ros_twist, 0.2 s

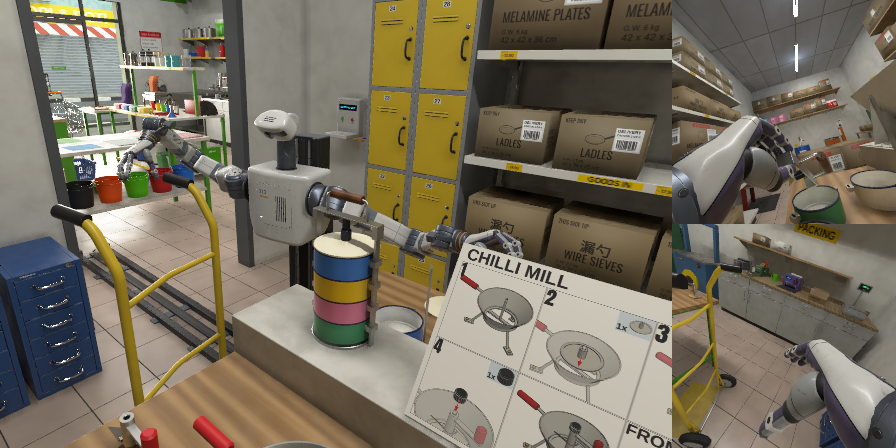R 384 -384 264, 20 36 -91, 98 -4 20, 96, tips 15 -12 123, 21 106 124, 4 106 125, -13 107 122, -28 104 102. L 242 837 185, 50 75 -42, 7 -52 -85, 16, tips 16 -32 124, 24 -62 125, 3 -63 125, -12 -58 122, -28 -59 109. Base. Camera 1306 954 638, -81 -47 -34, -51 86 2

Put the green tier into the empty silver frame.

right_twist: {linear: {x: 0.000, y: 0.000, z: 0.000}, angular: {x: 0.00, y: 0.00, z: 0.00}}
right_gripper: {position: 0.096}
right_thumb: {thumb_x: 0.000, thumb_y: 0.000, thumb_z: 0.000}
right_index: {index_x: 0.000, index_y: 0.000, index_z: 0.000}
right_middle: {middle_x: 0.000, middle_y: 0.000, middle_z: 0.000}
right_ring: {ring_x: 0.000, ring_y: 0.000, ring_z: 0.000}
right_little: {little_x: 0.000, little_y: 0.000, little_z: 0.000}
left_twist: {linear: {x: -0.026, y: -0.020, z: -0.007}, angular: {x: 0.21, y: 0.15, z: -0.24}}
left_gripper: {position: 0.001}
left_thumb: {thumb_x: 0.007, thumb_y: -0.001, thumb_z: 0.005}
left_index: {index_x: -0.004, index_y: 0.006, index_z: 0.000}
left_middle: {middle_x: 0.000, middle_y: 0.000, middle_z: 0.000}
left_ring: {ring_x: 0.000, ring_y: 0.000, ring_z: 0.000}
left_little: {little_x: 0.000, little_y: 0.000, little_z: 0.000}
cmd_vel: {linear: {x: 0.000, y: 0.000}, angular: {z: 0.00}}
